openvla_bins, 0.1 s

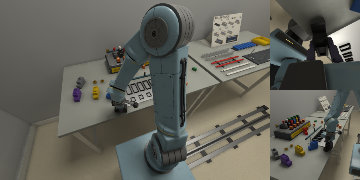R -85 118 648, 0 64 77, 3 -77 64, 30. Base. Head -20 50. Camera 616, 0 -64 -77

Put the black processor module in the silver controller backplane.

128 128 128 128 128 128 0 128 128 128 128 128
